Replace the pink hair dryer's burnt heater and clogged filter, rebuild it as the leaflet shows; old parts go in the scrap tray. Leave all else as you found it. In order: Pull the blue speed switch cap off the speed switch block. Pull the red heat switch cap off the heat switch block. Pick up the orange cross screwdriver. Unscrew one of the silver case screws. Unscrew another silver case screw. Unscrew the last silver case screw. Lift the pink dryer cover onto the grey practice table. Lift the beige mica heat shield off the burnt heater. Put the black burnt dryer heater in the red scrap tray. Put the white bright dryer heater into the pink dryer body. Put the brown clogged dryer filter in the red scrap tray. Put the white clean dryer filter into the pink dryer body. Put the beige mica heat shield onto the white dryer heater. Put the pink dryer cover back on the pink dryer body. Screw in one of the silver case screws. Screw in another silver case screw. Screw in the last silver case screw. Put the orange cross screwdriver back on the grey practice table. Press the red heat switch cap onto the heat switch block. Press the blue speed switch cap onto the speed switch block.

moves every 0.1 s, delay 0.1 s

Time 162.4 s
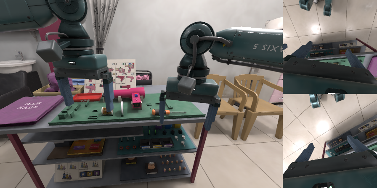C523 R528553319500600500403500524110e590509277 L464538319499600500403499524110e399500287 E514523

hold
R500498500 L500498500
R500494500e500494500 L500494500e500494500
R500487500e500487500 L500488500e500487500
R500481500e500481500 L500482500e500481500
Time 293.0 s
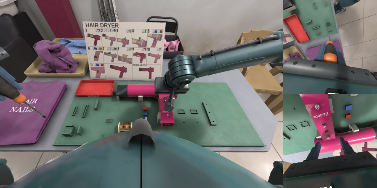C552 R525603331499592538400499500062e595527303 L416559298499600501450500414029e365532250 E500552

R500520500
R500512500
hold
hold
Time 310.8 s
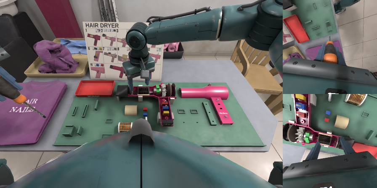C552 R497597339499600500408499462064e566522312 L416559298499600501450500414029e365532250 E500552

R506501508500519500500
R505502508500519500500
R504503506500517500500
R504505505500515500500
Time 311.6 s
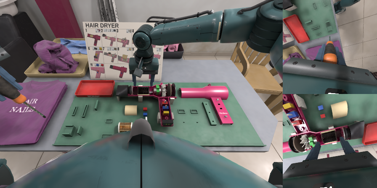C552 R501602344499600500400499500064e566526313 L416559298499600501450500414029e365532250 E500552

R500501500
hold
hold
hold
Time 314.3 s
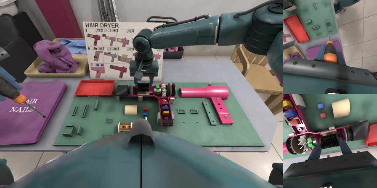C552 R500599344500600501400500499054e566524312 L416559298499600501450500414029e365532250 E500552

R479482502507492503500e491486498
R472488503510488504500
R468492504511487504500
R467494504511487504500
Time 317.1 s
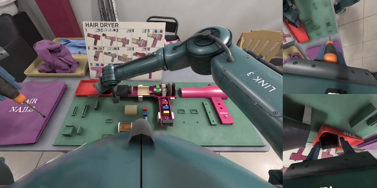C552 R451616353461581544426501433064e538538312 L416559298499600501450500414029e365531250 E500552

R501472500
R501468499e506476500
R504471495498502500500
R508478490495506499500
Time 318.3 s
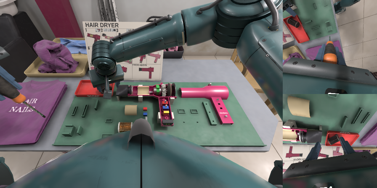C552 R466598331484595526406493466064e546520312 L416559298499600501450500414029e365531250 E500552

R523509458488513495500
R523511455488513495500e507500501
R523513454488514495500e507500501
R523513454488514495500e506502501
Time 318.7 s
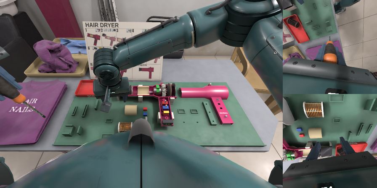C552 R476602312494599511401496487064e549520312 L416559298499600501450500414029e365531250 E500552

R520515461490511496500e506507502
R513518473493507497500e502509502
R507516485496504499500e498507501
R502508494498502499500e500504501
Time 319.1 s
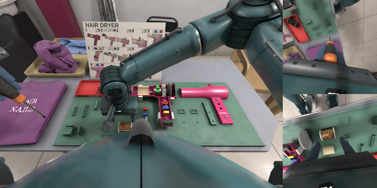C552 R482608300499600501400499499064e550523313 L416559298499600501450500414029e365531250 E500552

R500502499e501502501
hold
hold
hold
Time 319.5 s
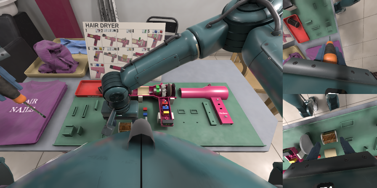C552 R482610300500600500400500500064e550524313 L416559298499600501450500414029e365531250 E500552

R500507500
R501515500
R501518500
R500515500
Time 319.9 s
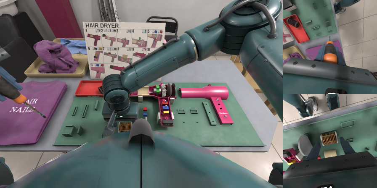C552 R482614300500600500400500500064e549527313 L416559298499600501450500414029e365531250 E500552

R500509500
hold
hold
R500499500500500500460
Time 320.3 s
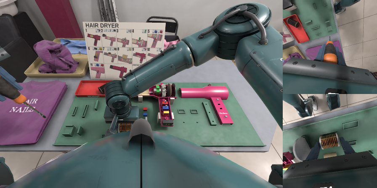C552 R482618300500600500400500500064e549529313 L416559298499600501450500414029e365531250 E500552

R500499500500500500460
R500500500500500500460
R500500500500500500460
R500500500500500500490
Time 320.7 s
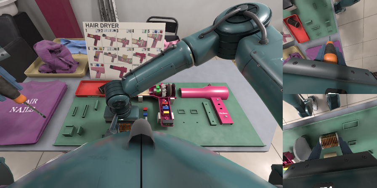C552 R482617300500600500400500500054e549529313 L416559298499600501450500414029e365531250 E500552

R500500500500500500490
R500500500500500500490
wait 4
R500489500
R500477501
R502471506e509481498
R506472512e514483498
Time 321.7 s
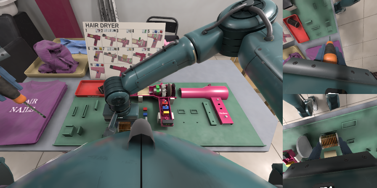C552 R483609301500600501400500500054e551524313 L416559298499600501450500414029e365531250 E500552

R513475525e521487498
R519480537e526493499
R521484543499500500500e526497499
R522487545e523498498
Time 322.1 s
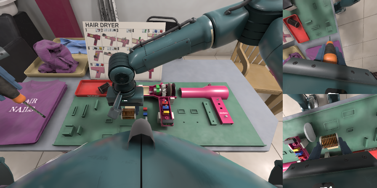C552 R489601313500600500400500500054e561520312 L416559298499600501450501414029e365531250 E500552

R521491547e517499498
R519495548
R518501548501500499500
R516507545
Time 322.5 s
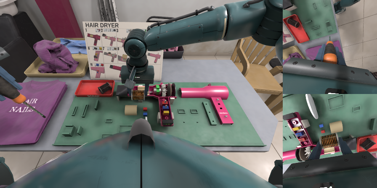C552 R498598335500600500400500500054e567522312 L416559298499600501450500414029e365531250 E500552

R510515531
R505520515501500500500
R501515504
hold
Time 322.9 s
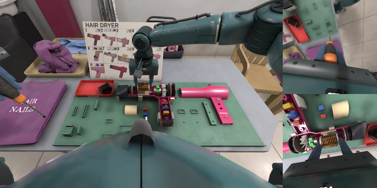C552 R501604344500600500400500500054e566527313 L416559298499600501450500414029e365531250 E500552

hold
hold
hold
R500502500
R499504501
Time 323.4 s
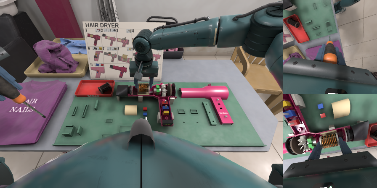C552 R501605344500600501400500500054e566528313 L416559298499600501450500414029e365531250 E500552

R499508501
R500511500
R501512499
R500510500e499502500
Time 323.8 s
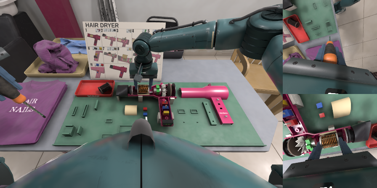C552 R501609344500600500400500500054e566530313 L416559298499600501450500414029e365531250 E500552

R500506500
R500502500
hold
R500501500500500500500
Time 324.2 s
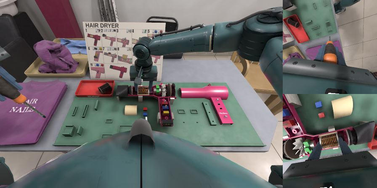C552 R501610344500600501400500500054e565530314 L416559298499600501450500414029e365531250 E500552

R500501500500500500510
hold
hold
hold
R500498500
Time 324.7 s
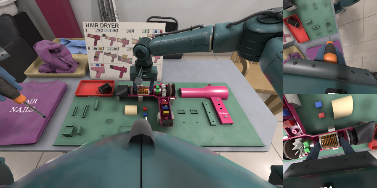C552 R501611344500600501400500500064e565530313 L416559298499600501450500414029e365531250 E500552

R500488500
R500477500
R501470500
R503469500500500500460
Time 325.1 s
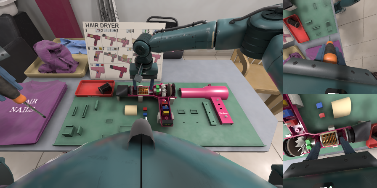C552 R501602344500600501400500500064e567526313 L416559298499600501450500414029e365531250 E500552

R513472500500500500460e514483495
R526480500500500500460e523485493
R540489500499500500462e535492490
R549497500e541496487
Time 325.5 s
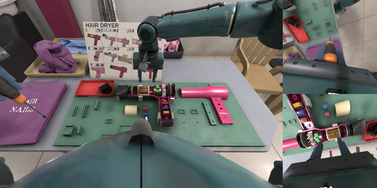C552 R509593344500600501400500500039e577521310 L416559298499600501450500414029e365531250 E500552

R553502500
R549505499
R534513499
R518520500
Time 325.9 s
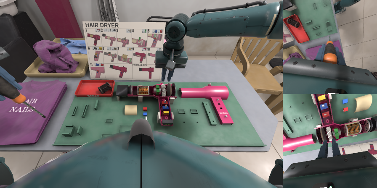C552 R531595344499600501400499500014e592522304 L416559298499600501450500414029e365531250 E500552

R507515500
R502505500
hold
hold
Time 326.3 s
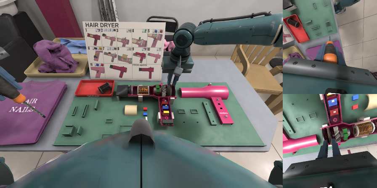C552 R533599344500600500400500500014e593524304 L416559298499600501450500414029e365531250 E500552

hold
R500507501
R500513501
R500515500
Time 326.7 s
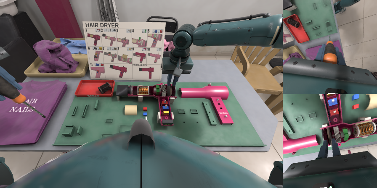C552 R533602345500600500400500500014e593525304 L416559298499600501450500414029e365531250 E500552

R500513500e499503501
R500510500500500500486 L500500500
hold
hold
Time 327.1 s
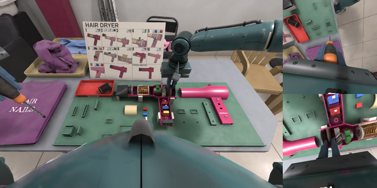C552 R533606345500600500400500500005e592526305 L416559298499600501450500414029e365531250 E500552

hold
hold
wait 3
R500488500
R500475500
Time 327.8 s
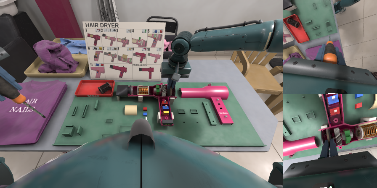C552 R533604344500600500400500500005e592525304 L416559298499600501450500414029e365531250 E500552

R500468500
R500467500
R498467500e500483496
R493469500500501501500e497483497
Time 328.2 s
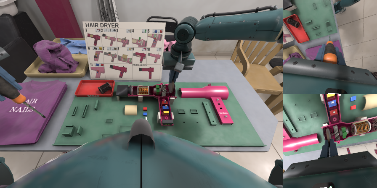C552 R533591344500600501400500500005e593519302 L416559298499600501450500414029e365531250 E500552

R478477501502504504500e491490502
R462486502504508508500e486495506
R451494502504510510500e480498509
R445497502505510511500e476501511
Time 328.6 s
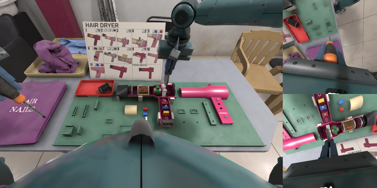C552 R521583345492600505401492508005e588516304 L416559298499600501450500414029e365532250 E500552

R444500502505510511500e474502511
R444500503506511511500e473501510
R444499503506511511500e471501509
R444499503505511511500e469501508
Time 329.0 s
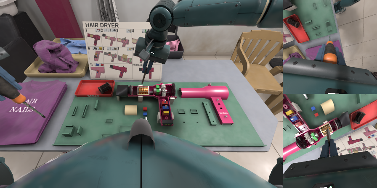C552 R494582346477596516407473524005e575516309 L416559298499600501450500414029e365531250 E500552

R444501504505511512500e468502507
R444504505506511512500
R445508507507512513500
R446511509507514514500
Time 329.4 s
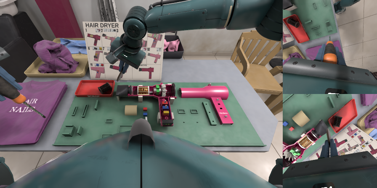C552 R472583347466590526416458535005e560519312 L416559298499600501450500414029e365531250 E500552

R448515510508515515500e461512502
R450517512508515516500e460514500
R450518513508515516500
R451519512508515515500e460536497
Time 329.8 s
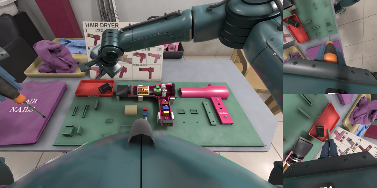C552 R447591353454576546440435547005e543525312 L416559298499600501450500414029e365531250 E500552

R457524510507513514500e467552495 Le500500500
R466529509506511512500e475561492
R482535506504507507500e486559490
R494538502e494549490
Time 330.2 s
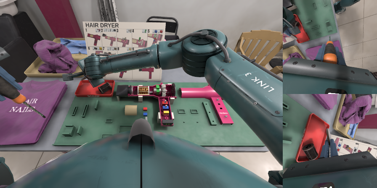C552 R432603356450564558459424550005e531549309 L416559298499600501450500414029e365531250 E500552

R501532501e500538491
R501522500e500526493
R502511501e500513496
hold
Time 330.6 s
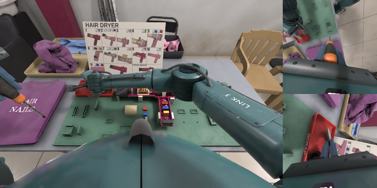C552 R432612356450564559459423549005e531560306 L416559298499600501450500414029e365531250 E500552

hold
hold
R500500500500500500511
hold
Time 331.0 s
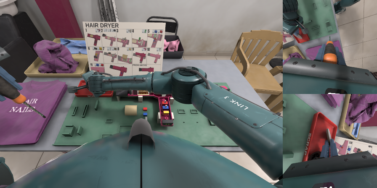C552 R432613356450564559460423549005e531560306 L416559298499600501450500414029e365531250 E500552

hold
hold
R500500499
R502501497
